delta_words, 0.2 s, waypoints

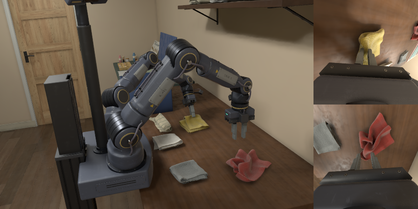R 305 543 1064, -1 100 0, 98 1 22, 30. L 173 657 1600, 11 84 -54, 17 -55 -82, 12. Base. Camera 711, -3 33 94, 100 8 0

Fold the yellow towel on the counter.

R down 1 near 1 tipright 1 L left 2 down 11 away 13 tipnear 2 ccw 1 close 5 B500500500
